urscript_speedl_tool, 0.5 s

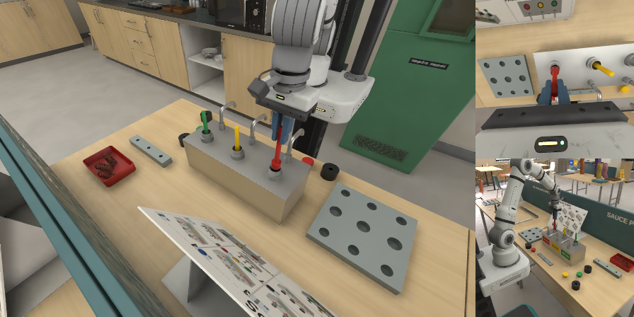R 90 300 377, 0 100 0, -77 0 63, 11. Base. Camera 556, -1 70 72, 100 2 0

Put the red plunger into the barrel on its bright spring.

speedl(in_tool([0.001, 0.000, 0.019, 0.00, 0.00, 0.00]), a=5)
rq_move(255)
set_base([0.000, 0.000, 0.000])
